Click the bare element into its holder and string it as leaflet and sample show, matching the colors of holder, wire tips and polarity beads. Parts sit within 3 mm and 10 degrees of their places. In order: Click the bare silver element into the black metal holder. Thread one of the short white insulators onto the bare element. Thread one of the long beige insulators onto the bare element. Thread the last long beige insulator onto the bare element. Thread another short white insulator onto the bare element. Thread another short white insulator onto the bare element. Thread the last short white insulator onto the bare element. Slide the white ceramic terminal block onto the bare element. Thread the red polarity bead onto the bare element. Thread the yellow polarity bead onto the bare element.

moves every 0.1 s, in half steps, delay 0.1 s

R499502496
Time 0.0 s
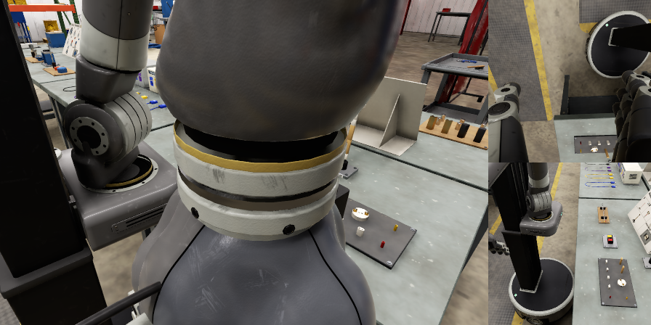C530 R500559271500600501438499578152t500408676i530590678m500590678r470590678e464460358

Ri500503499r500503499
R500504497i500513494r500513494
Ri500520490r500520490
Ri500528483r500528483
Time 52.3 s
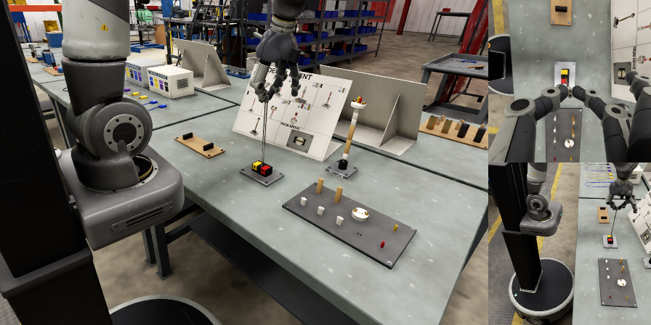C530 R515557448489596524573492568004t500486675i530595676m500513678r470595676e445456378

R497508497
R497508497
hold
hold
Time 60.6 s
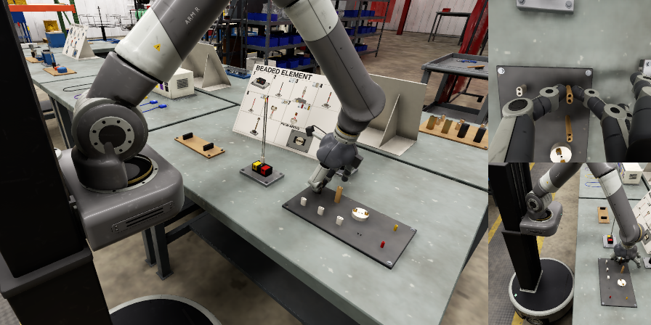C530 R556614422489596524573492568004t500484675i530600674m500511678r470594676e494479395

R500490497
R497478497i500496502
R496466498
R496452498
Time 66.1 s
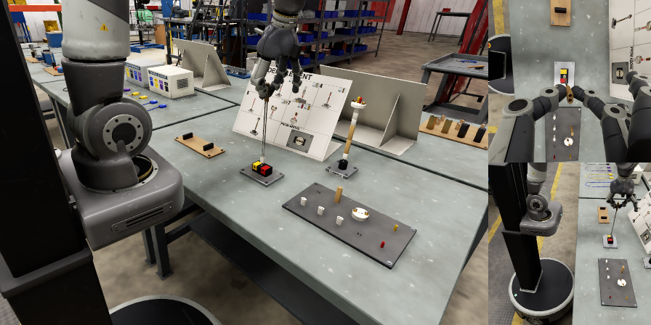C530 R515554449489596524573492568004t500484675i530595676m500511678r470594676e445456378

R499506496
R497510497
R496512495
R497512497
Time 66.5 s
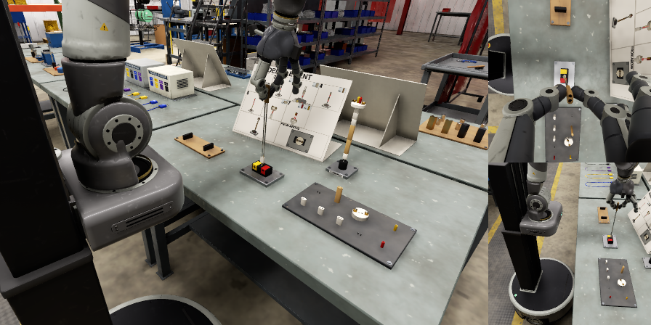C530 R515555449489596524573492568004t500484675i530595676m500511678r470594676e445456378

R499512496
R497514497
R497514497
R497510497
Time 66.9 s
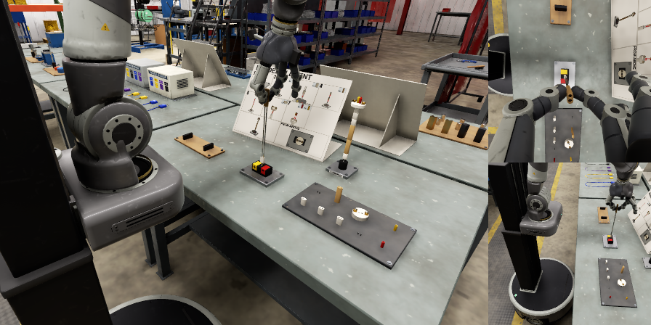C530 R515558449489596524573492568004t500484675i530595676m500511678r470594676e446456378

R497506497
hold
hold
Rt500503499m500493498
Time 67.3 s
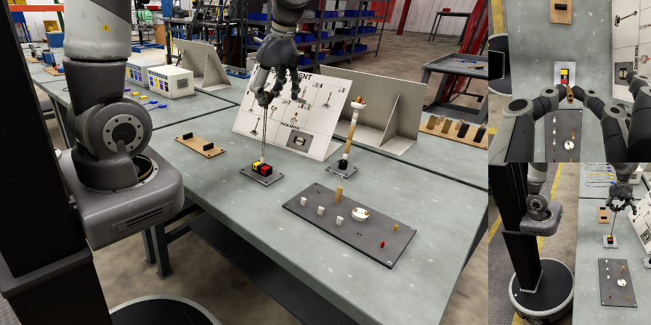C530 R515559449489596524573492568004t500484675i530595676m500511678r470594676e446456379

Rt500501499m500498499
Rt500499500m500501500
Rt500498500m500502500
Rt500496500m500503500
Rt500495500m500504500
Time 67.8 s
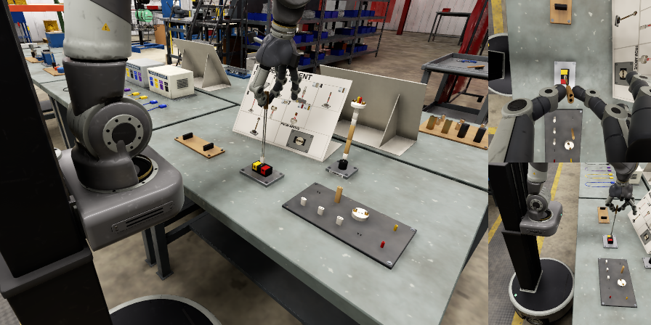C530 R515559449489596524573492568008t500482675i530595676m500514678r470594676e446456379

Rt500492500i500514492m500510499r500513493
Ri500518489m500509500r500522488
Ri500519488
Ri500517488r500513492
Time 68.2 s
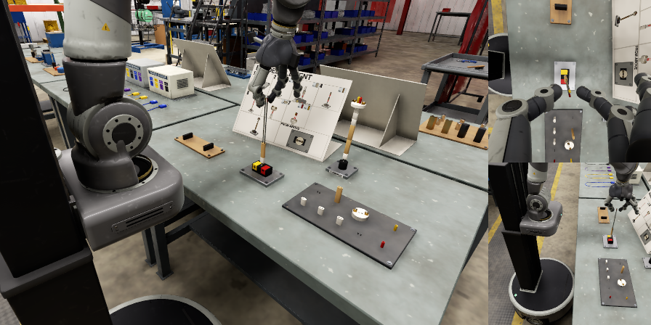C530 R515559449489596524573492568023t500475675i530609669m500522678r470610668e446456379

Ri500512491r500511492
Ri500508494r500509493
R500502497i500504497
R505500490
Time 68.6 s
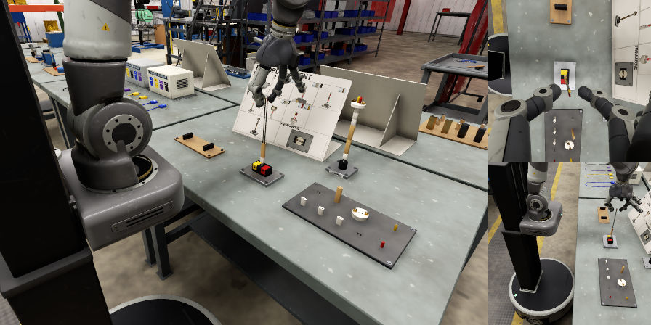C530 R515559449489596524573492568026t500474675i530624658m500524678r470623658e446456379

R511498485r500501499
R516498478
R520498474
R518498479
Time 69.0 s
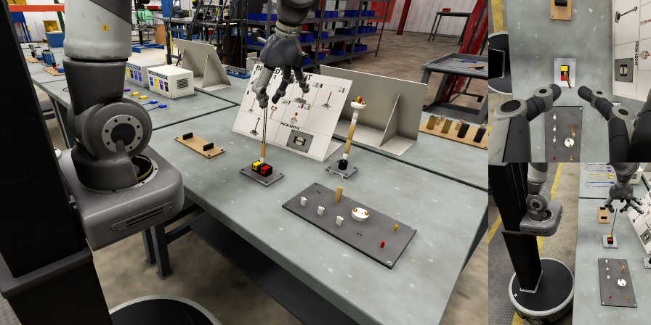C530 R518559445489596524573492568026t500474675i530625657m500524678r470624658e447456379

R512498484
R505500490r500502498
hold
hold
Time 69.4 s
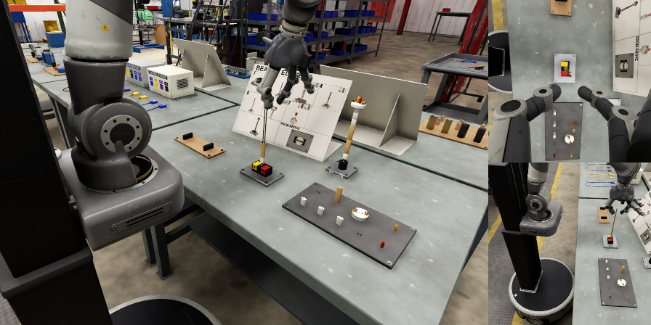C530 R521559443489596524573492568026t500474675i530625657m500524678r470623659e447456379

R503502495
R508504491
R517508485
R523510480
R530516474
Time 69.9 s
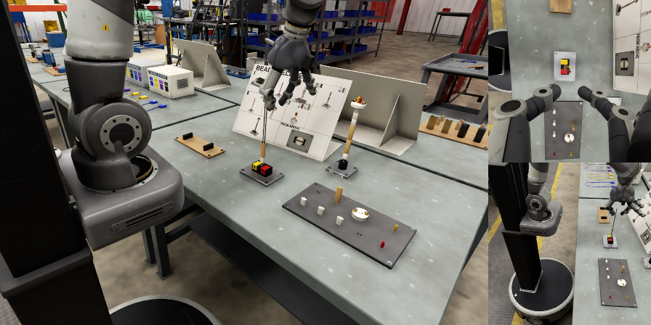C530 R523559442489596524573492568026t500474675i530625657m500524678r470623659e449457379

R539522469
R546528465
R549530462
R548532461
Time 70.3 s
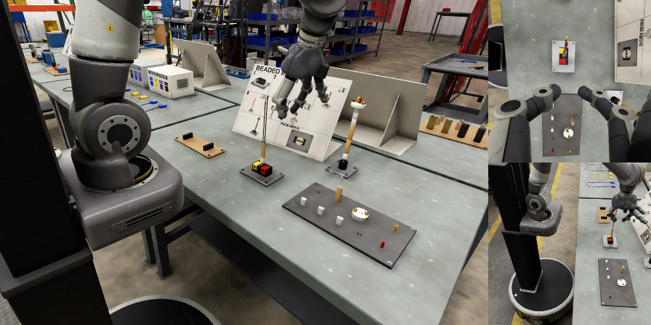C530 R531564436488596524573492568026t500474675i530625657m500524678r470623659e455458382

R546534462
R546538465
R546540465e570530537
R546544465
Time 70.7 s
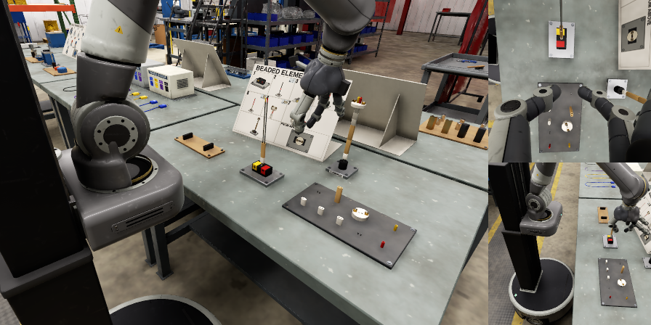C530 R542571428488596524573492568026t500474675i530625657m500524678r470623659e464461385

R543546467
R543546467
R540546470
R537548470
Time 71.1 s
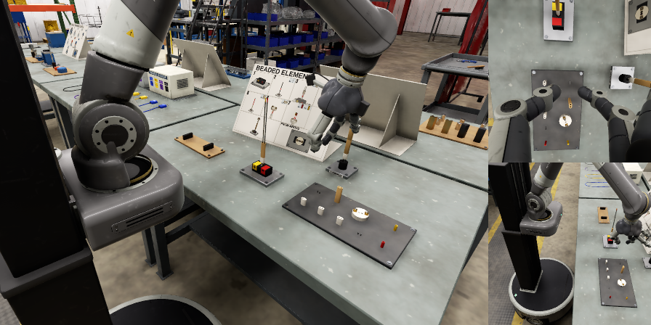C530 R554582420488596524573492568026t500474675i530625657m500524678r470623659e478467389

R538550467
R539552469
R536554474
R530558479
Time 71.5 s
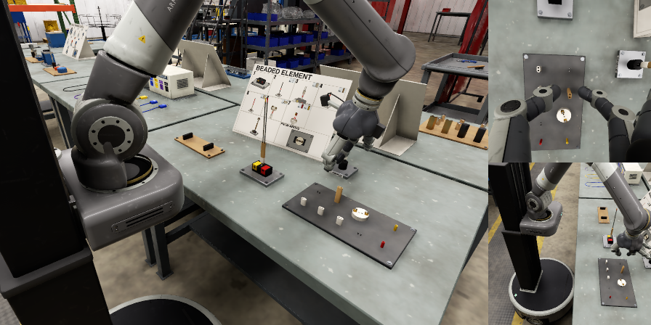C530 R561592414488596524573492568026t500474675i530625657m500524678r470623659e486472390

R520564483
R511562488
R503558495
R500548497
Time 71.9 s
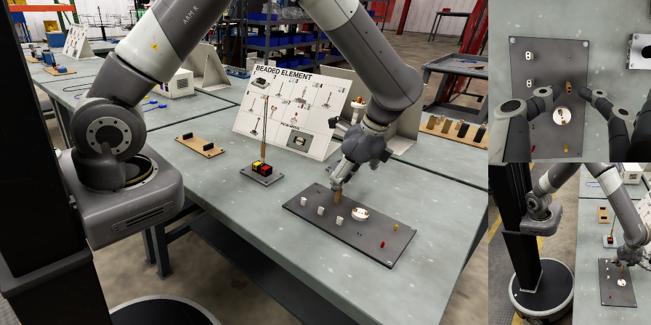C530 R567605411488596524573492568026t500474675i530625657m500524678r470623659e496479390

R499538498
R497524500
R499514498
R497506497
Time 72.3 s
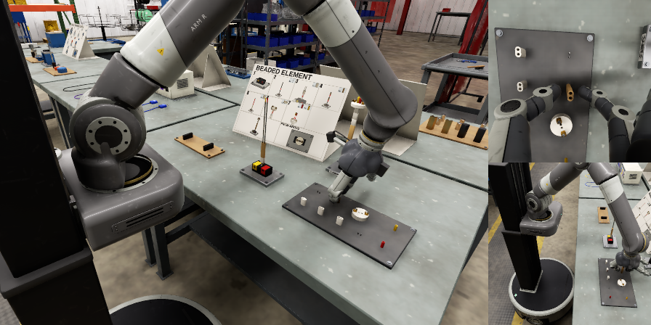C530 R567614411488596524573492568026t500474675i530625657m500524678r470623659e500483391

hold
hold
R497500500t500503500m500496500r500502498
R494502500t500504500m500495500
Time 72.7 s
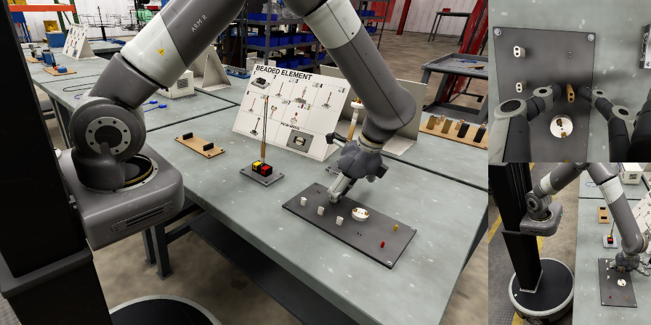C530 R567614411489596524573492568026t500474675i530625657m500524678r470623659e500483391

Rm500495500
R499500498t500504501m500495500
Rt500504501m500495500
Rt500504500m500495500
